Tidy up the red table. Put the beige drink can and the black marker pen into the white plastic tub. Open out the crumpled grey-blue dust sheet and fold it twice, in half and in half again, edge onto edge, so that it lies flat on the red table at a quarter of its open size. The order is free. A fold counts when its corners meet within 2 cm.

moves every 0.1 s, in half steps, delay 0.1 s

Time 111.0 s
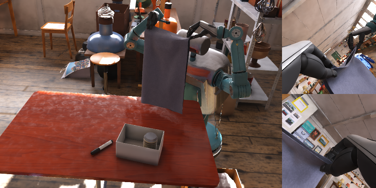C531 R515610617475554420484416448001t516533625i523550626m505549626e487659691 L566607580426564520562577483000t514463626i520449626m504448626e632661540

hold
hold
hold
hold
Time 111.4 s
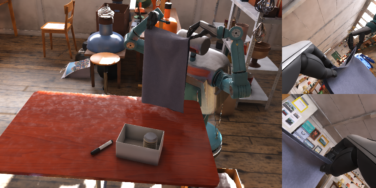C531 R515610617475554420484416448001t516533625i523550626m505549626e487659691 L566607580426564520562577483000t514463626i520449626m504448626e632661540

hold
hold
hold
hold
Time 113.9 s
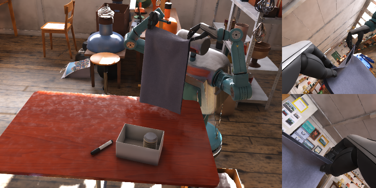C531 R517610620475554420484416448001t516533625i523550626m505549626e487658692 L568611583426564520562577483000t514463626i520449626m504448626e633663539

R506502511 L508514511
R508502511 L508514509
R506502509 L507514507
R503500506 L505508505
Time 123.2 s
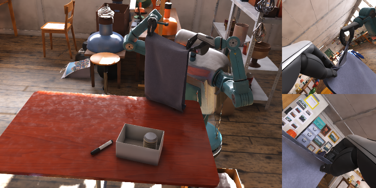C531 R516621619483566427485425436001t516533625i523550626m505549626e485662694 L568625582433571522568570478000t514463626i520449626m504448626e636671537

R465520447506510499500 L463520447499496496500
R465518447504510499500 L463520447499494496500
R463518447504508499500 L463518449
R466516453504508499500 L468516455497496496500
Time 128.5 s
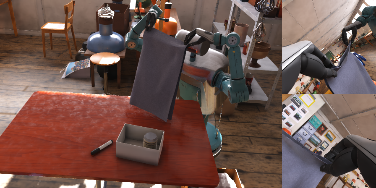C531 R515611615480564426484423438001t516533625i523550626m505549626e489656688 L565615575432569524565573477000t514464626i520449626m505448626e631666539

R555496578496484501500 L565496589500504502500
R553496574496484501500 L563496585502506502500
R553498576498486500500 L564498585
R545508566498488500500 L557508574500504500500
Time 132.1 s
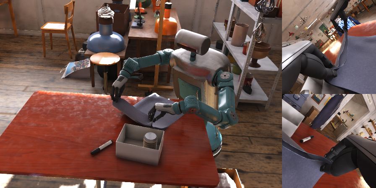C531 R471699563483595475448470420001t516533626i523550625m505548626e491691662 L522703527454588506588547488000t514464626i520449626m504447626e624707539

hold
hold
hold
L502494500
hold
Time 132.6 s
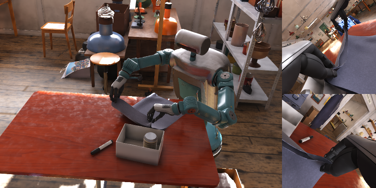C531 R470699562483595474448469420001t516533626i523550625m505548626e491690661 L521703526454588506588547488000t514464626i520449626m504447626e623707539

hold
hold
hold
R496494501504500497500 L497488492500502498500
R496494501509500492500 L492480489499506496500
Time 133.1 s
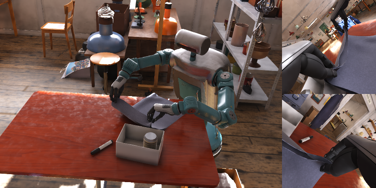C531 R470699562483595474448469420001t516533626i523550625m505548626e491690661 L522703526454588506588547489000t514464626i520449626m504447626e623707539

R496494501511500492500 L490476487499510496500
R498494500511500492500 L492476487499510496500
R498494500511500492500 L492476485499510496500
R498494500509500494500 L492478489497508496500
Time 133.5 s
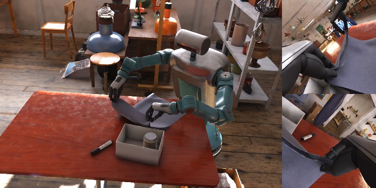C531 R470699562488597481447478418001t516533626i523549625m505548626e493687658 L520700524457590509588544483000t514464626i520449626m505447626e617702539

L495484493
R500496500502500498500 L499492496500500498500
hold
L502496500500500500500
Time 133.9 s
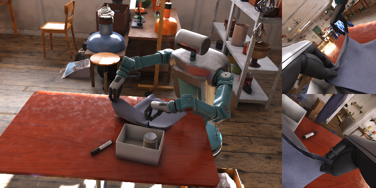C531 R470699562490599486446483418001t516533626i523549625m505548626e494685656 L518698522459591510588542479000t514464626i520449626m504447626e613698540

R498494502
hold
hold
hold
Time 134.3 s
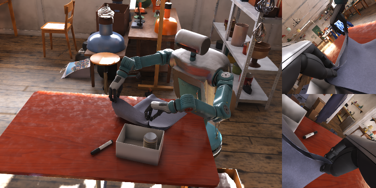C531 R470699562491599486446483418001t516533626i523549625m505548626e495685656 L518698522459591510588542479000t514464626i520449626m505447626e613698540

R518504509496500503500e487506520
R535514519493502505500
R549524526491502506500
R553530526490502504500 L500498500
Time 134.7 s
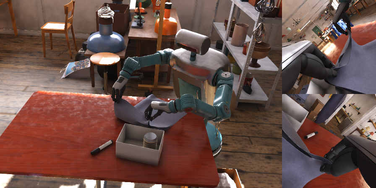C531 R475701565488598483446479419001t516533626i523549625m505548626e492687659 L519697522459591510588542479000t514464626i520449626m505448626e613698540

R550534522492502503500
R548536521494500503500
R546538519494500503500
R543538517494500503500
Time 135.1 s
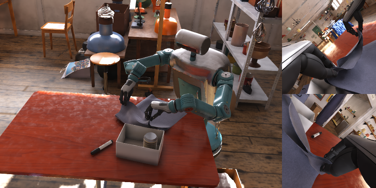C531 R485709569485596477446473421001t516533626i523549625m505548626e489695665 L519697522459591510588542479000t514464626i520449626m505448626e613698540

R539538514496500503500
R534538511496500503500
R526538508
R519534507498500502500e499516508
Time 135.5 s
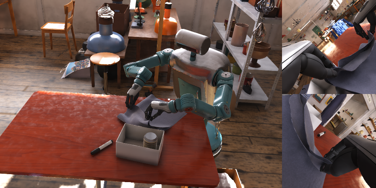C531 R493717572482595474446468422001t516533626i523549625m505548626e489702668 L519697522459591510588542479000t514464626i520449626m505448626e613698540

R517532505
R517530503498498500500
R514532502498498500500
R512528502498500502500
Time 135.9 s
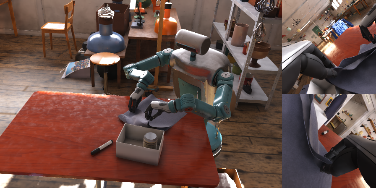C531 R497724572482594472447467422001t516533626i523549625m505548626e489706669 L519697522459591510588542479000t514464626i520449626m505448626e613698540

R508516501
R504508501
hold
hold
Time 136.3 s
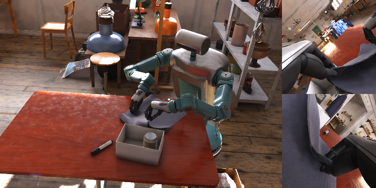C531 R498726572481594472447466423001t516533626i523549625m505548626e490709670 L519697522459591510588542479000t514464626i520450626m505448626e613698540

hold
hold
hold
hold
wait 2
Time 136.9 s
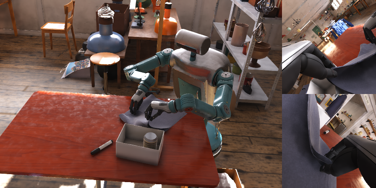C531 R498726572481594472447466423001t516533626i523549625m505548626e490709670 L519697522459591510588542479000t514464626i520450626m505448626e613698540

hold
Rt500515495i497494497m499499498
Rt500502498i498508501m499512501
Rt500490499i500523502m499522501
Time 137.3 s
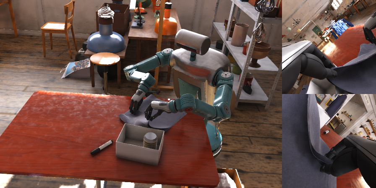C531 R498726572481594472447466423002t515533625i522551625m504549625e490709670 L519697522459591510588542479000t514464626i520450626m505448626e613698540

Rt500485499i499520500m500524500
Ri499517499
Ri499507498m500507499
Rm500502500
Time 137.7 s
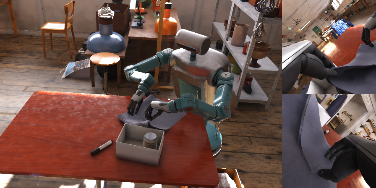C531 R498727573481594472447466422038t515521624i521573626m504574625e490709670 L519697522459591510588542479000t514464626i520449626m505449625e613698540

hold
hold
hold
R500498500
R502496502
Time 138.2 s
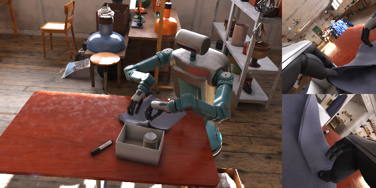C531 R498727573481594472447466422041t515519624i521574625m504575625e490709670 L519697522459591510588542479000t514464626i520449626m505449625e613698540

R503496504
R503494504
R503486506
R506474509
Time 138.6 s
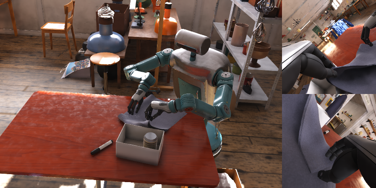C531 R498725573481594472447466422041t515519624i521574625m504575625e490708670 L519697522459591510588542479000t514464626i520449626m505449625e613698540

R512466510500496500500
R520462513502490498500
R535466515507480495500
R549472514511468494500e491474506
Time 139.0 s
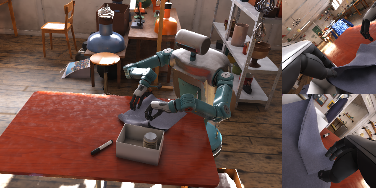C531 R502718576483594472451467419041t515519624i521574625m504575625e489706670 L519697522459591510588542479000t514464626i520449626m505449625e613698540

R559478515513460494500e492474503
R561480514513456496500
R565484514513456496500
R569488513515456495500
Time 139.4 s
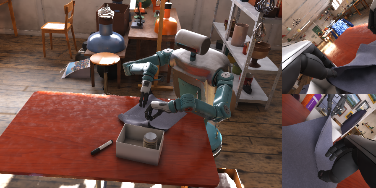C531 R515714579494597478475477406041t515519624i521574625m504575625e488701671 L519697522459591510588542479000t514464626i520449626m505449625e613698540

R577494512516456497500
R582498509516458499500
R589504510516458499500
R591508510516456501500
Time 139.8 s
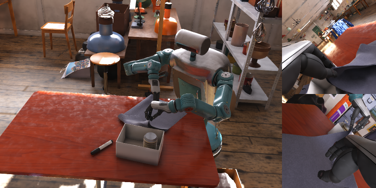C531 R532713582500599488506488401041t515519624i521574625m504575625e489698666 L519697522459591510588542479000t514464626i520449626m505449625e613698540

R593508509517458503500
R595508511517458503500
R597510511515458506500
R595510511515458506500e542482447
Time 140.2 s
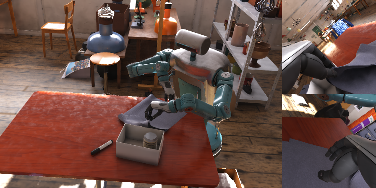C531 R551715584500600500537501407041t515519624i521574625m504575625e495696655 L519697522459591510588542479000t514464626i520449626m505449625e613698540

R591512511513458506500
R587518510511458506500
R570520509509464507500e540490461
R552520510507474505500e524480476
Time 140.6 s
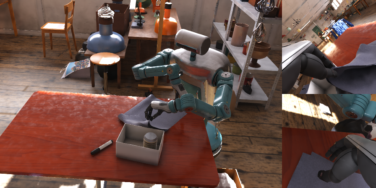C531 R570718587493599509563511423041t515519624i521574625m504575625e505693644 L519697522459591510588542479000t514464626i520449626m505449625e613698540

R530514507502484502500e511484490
R511506502500494500500
hold
hold
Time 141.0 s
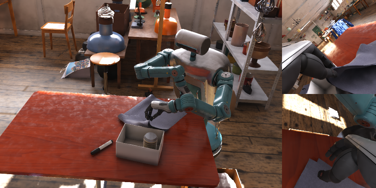C531 R575720588490599510570514430041t515519624i521574625m504575625e508690641 L519697522459591510588542479000t514464626i520449626m505449625e613698540

R500500500
R500500500
R498512500500496500500e496498503
R494526501500488500500e489496508
R492534501500488500500e489500510
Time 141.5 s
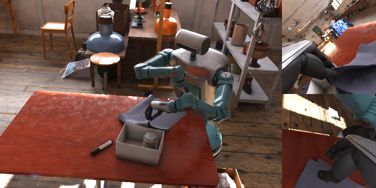C531 R575721588490599510570514430041t515519624i521574625m504575625e508691641 L519697522459591510588542479000t514464626i520449626m505449625e613698540

R494532503500490500500
R498528502500494500500
R498526500
R500516500
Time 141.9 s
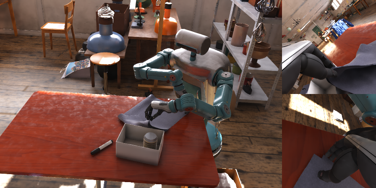C531 R574728588489599509575514436041t515519624i521574625m504575625e506692643 L519697522459591510588542479000t514464626i520449626m505449625e613697540

hold
R500504500 L494494499500498502500
Ri500500501 L485488496501496504500
L481484495501496506500
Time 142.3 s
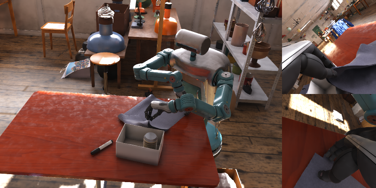C531 R574729588489599508575513436040t515519624i521574625m504574625e506693643 L518697522458590510588543480000t514464626i520449626m505449625e613697540

Ri500501501 L481484495501496506500
L481484495501496506500
Rm501501500 L481484495501496506500
L481484495501494506500
